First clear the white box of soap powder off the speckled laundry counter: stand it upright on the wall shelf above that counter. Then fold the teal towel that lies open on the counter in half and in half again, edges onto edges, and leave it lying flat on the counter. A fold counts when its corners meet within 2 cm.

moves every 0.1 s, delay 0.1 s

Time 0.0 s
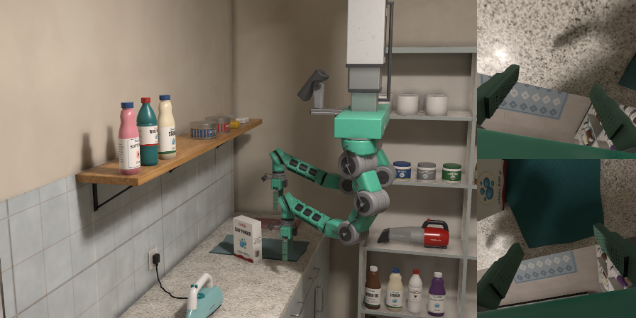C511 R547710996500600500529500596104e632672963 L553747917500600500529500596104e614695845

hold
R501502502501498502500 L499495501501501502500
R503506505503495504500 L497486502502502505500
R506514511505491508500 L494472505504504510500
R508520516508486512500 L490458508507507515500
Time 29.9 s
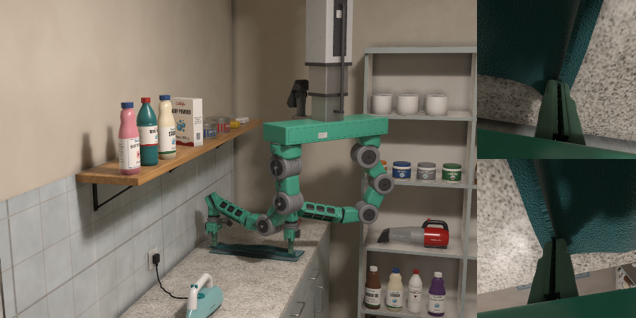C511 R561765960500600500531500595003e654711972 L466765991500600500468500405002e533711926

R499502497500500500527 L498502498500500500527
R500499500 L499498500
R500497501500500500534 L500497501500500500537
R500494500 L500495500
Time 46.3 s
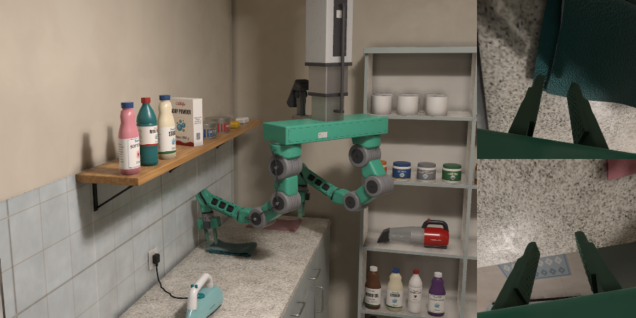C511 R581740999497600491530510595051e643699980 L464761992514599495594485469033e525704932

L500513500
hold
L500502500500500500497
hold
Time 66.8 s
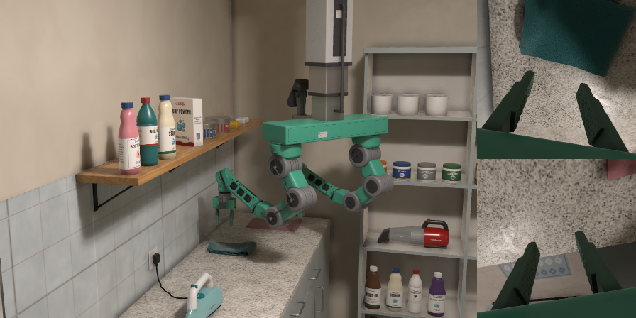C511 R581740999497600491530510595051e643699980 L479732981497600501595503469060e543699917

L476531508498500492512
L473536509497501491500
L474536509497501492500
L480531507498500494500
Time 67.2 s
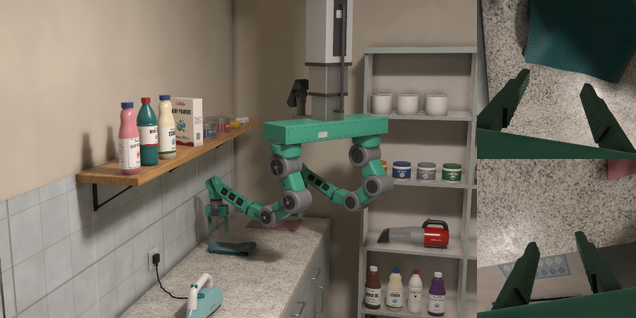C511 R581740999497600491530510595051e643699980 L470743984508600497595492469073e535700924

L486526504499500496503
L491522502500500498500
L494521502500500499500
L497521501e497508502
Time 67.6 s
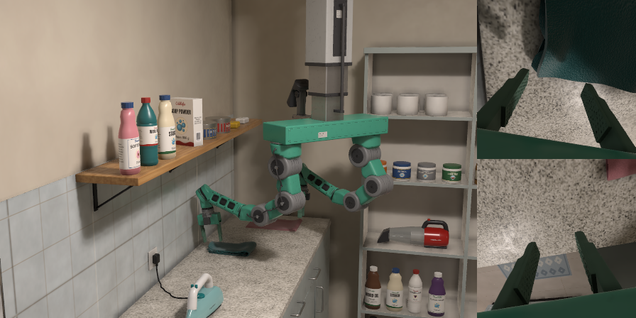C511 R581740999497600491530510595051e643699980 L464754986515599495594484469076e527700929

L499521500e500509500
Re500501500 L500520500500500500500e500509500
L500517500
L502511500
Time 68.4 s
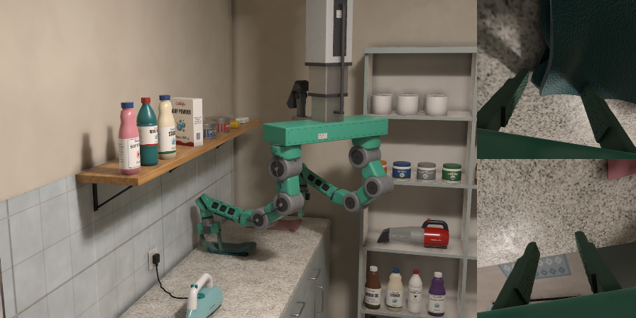C511 R581740999497600491530510595051e643699980 L465765986515599495594484469076e528704929

L503494499
L503492499
L504491499
L504490499
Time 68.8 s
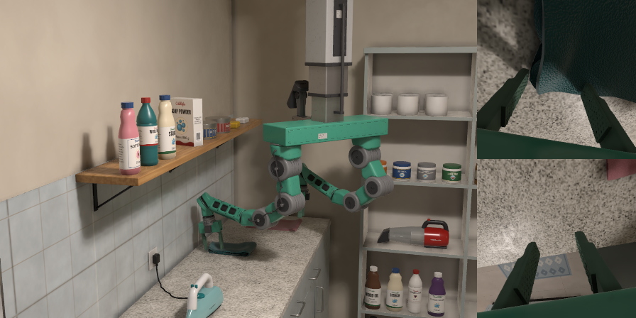C511 R581740999497600491530510595051e643699980 L466763985515599495594484469076e529704928

L505491499
L503494499
hold
hold
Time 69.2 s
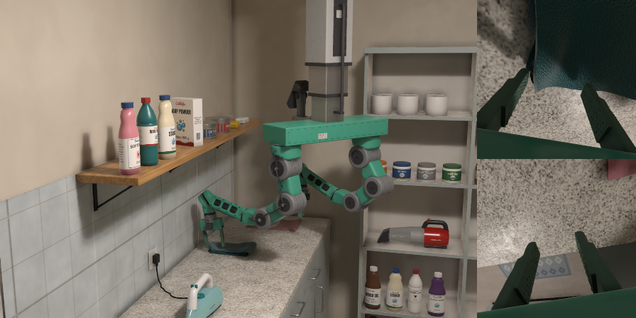C511 R581740999497600490530510595051e643699980 L468760985515599495594484469076e530704927

L500500500
hold
L501500500500500500488
hold
L500500501500500500475
L498502501500500501500
L497504502501500502462
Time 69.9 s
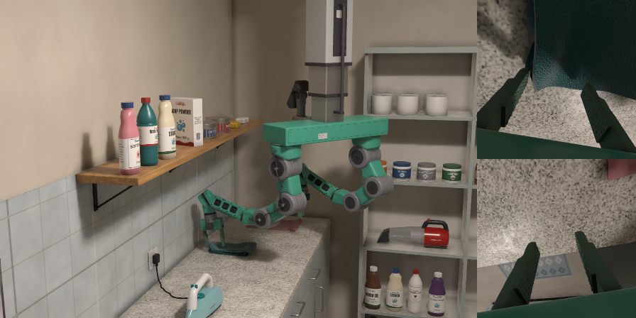C511 R581740999497600491530510595051e643699980 L468760985515599495594484469075e530704927

L497505502501500502500
L497504501501500502460
L496503501
L495503501500500502465
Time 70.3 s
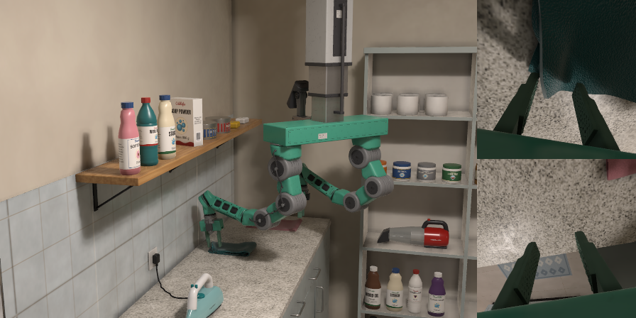C511 R581740999497600491530510595051e643699980 L467761986513599496594487469043e530704927

L496504501500500502500
L496504502501500502470
L496504502501500502500
L496504501
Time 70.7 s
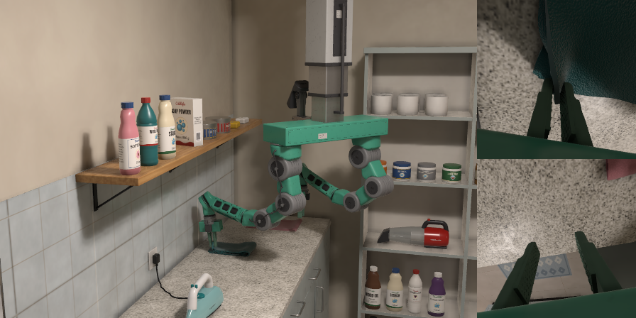C511 R581740999497600491530510595051e643699980 L465763986510599497594489469009e530705927

L496503501500500502500
L497503501
hold
hold
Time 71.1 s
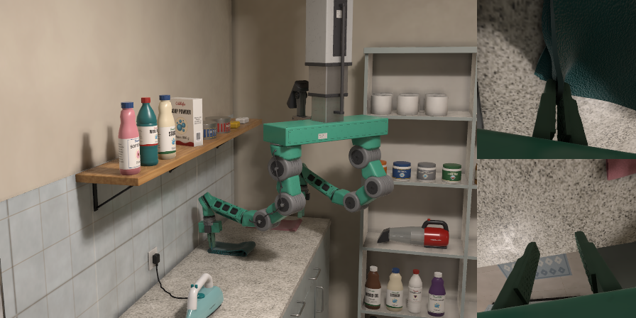C511 R581740999497600491530510595051e643699980 L464764987508600497595491469005e530706927

hold
L503496499501500500500
L506491498
L508489497
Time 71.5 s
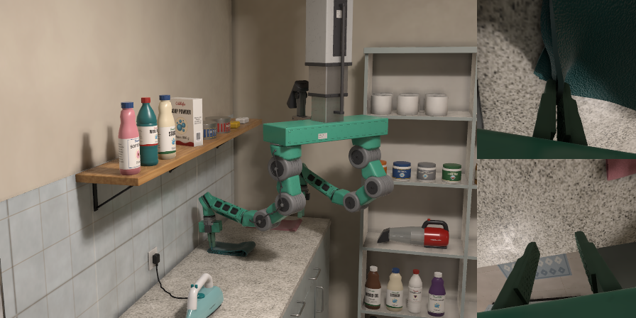C511 R581740999497600491530510595051e643699980 L464763987508600497595492469005e530706927

L508489497
L507488498
L507488497
L507489497
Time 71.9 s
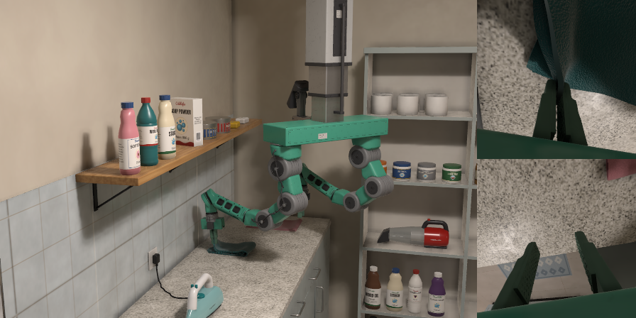C511 R581740999497600490530510595051e643699980 L467758986508600498595492469005e533705925

L507490497
L505493498
hold
hold
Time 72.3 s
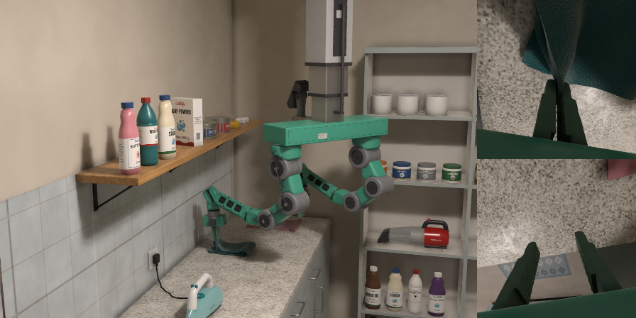C511 R581740999497600490530510595051e643699980 L469755984508600498595492469005e535704924

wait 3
L501499500500501500517
L503499499
L505498499
L506498498
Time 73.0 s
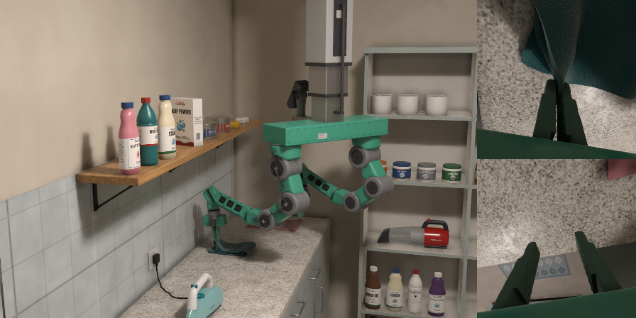C511 R581740999497600491530510595051e643699980 L470755984508600498595492468005e535704924

L504497499
hold
hold
hold
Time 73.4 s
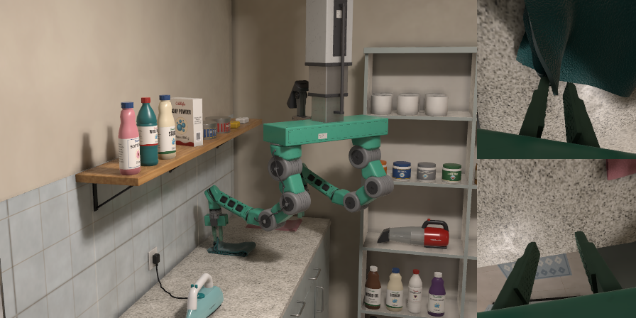C511 R581740999497600491530510595051e643699980 L471754984508600497594492468022e536704923

hold
hold
hold
hold
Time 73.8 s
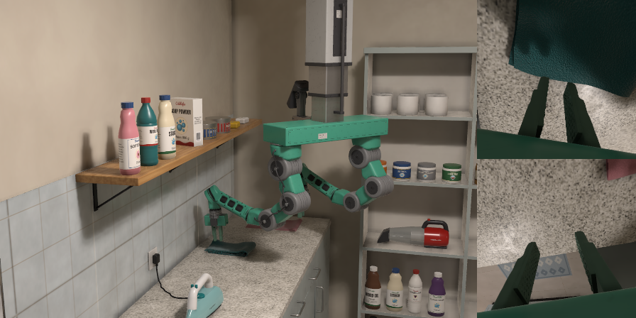C511 R581740999497600491530510595051e643699980 L471754984508600497594492468022e536704923

hold
hold
L502494499500500501506
L505485498501499502519
L509474496501499503500
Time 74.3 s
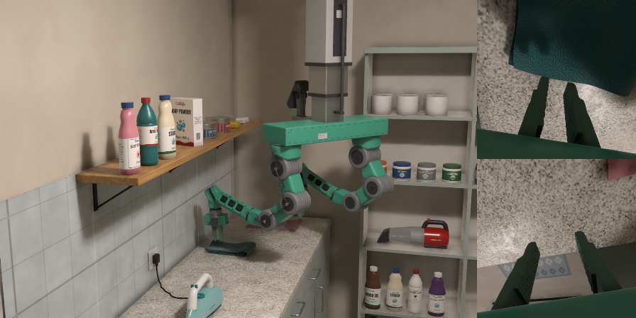C511 R581740999497600491530510595051e643699980 L472753984507600498595492468022e536704923

L512466495501500504532
L513461495502500505500
L513461495502500506532
L511469496501500504500
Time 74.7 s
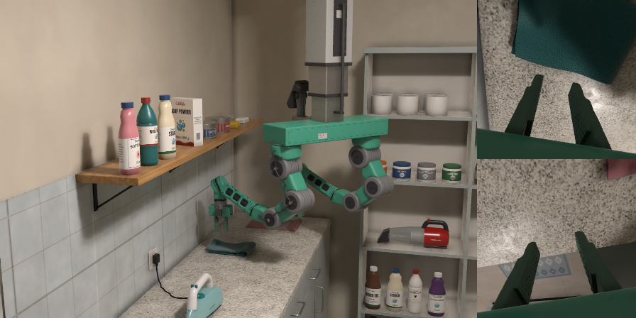C511 R581740999497600490530510595051e643699980 L476739982501600500595499469041e541702919

L508478498500500503500
L503489499
L501495499
hold
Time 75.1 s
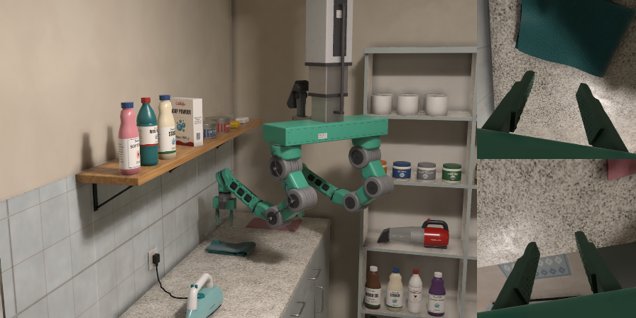C511 R581740999497600490530510595051e643699980 L479732981497600501595503469060e544699917

hold
hold
hold
hold
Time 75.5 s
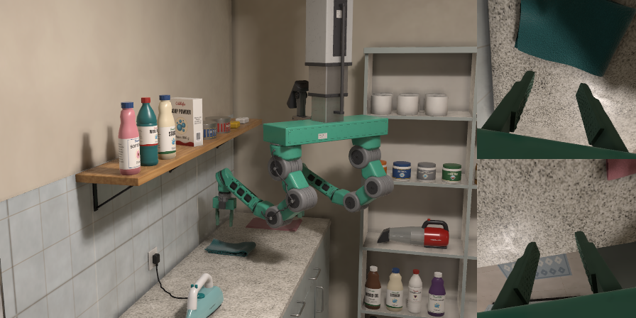C511 R581740999497600491530510595051e643699980 L479732981497600501595503469060e544699917

hold
hold
hold
hold
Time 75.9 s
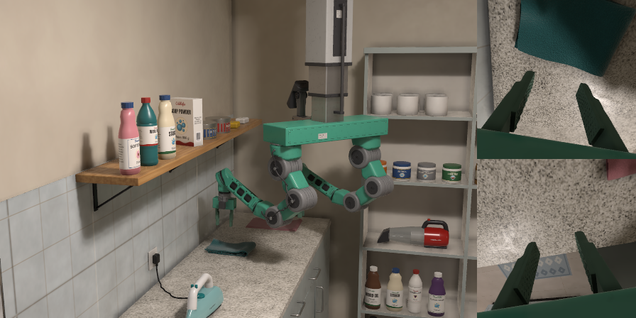C511 R581740999497600491530510595051e643699980 L479731981497600501595503469060e544699917

done
